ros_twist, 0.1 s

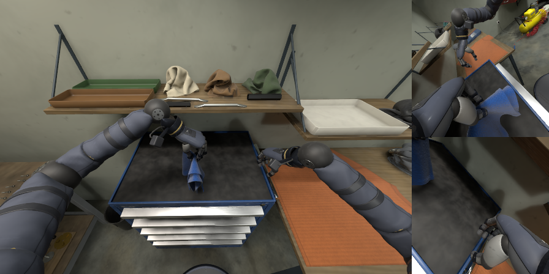R 472 -243 1062, 0 -1 -100, 96 30 0, 37, tips 15 21 124, 21 73 126, 4 73 125, -13 73 122, -28 75 109. L 469 39 1129, 0 1 -100, 0 100 1, 4, tips 13 -33 125, 17 -53 126, 4 -52 126, -13 -47 122, -28 -50 110. Base. Head 0 41. Camera 134 0 1534, 75 0 -66, 0 -100 0

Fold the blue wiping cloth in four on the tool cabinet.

right_twist: {linear: {x: 0.000, y: 0.000, z: 0.000}, angular: {x: 0.00, y: 0.00, z: 0.00}}
right_gripper: {position: 0.037}
right_thumb: {thumb_x: 0.000, thumb_y: 0.000, thumb_z: 0.000}
right_index: {index_x: 0.000, index_y: 0.000, index_z: 0.000}
right_middle: {middle_x: 0.000, middle_y: 0.000, middle_z: 0.000}
right_ring: {ring_x: 0.000, ring_y: 0.000, ring_z: 0.000}
right_little: {little_x: 0.000, little_y: 0.000, little_z: 0.000}
left_twist: {linear: {x: 0.002, y: 0.067, z: -0.013}, angular: {x: -0.09, y: 0.00, z: -0.01}}
left_gripper: {position: 0.000}
left_thumb: {thumb_x: 0.000, thumb_y: 0.000, thumb_z: 0.000}
left_index: {index_x: 0.000, index_y: 0.000, index_z: 0.000}
left_middle: {middle_x: 0.000, middle_y: 0.000, middle_z: 0.000}
left_ring: {ring_x: 0.000, ring_y: 0.000, ring_z: 0.000}
left_little: {little_x: 0.000, little_y: 0.000, little_z: 0.000}
cmd_vel: {linear: {x: 0.000, y: 0.000}, angular: {z: 0.00}}
head: {pan: 0.00, tilt: 0.00}
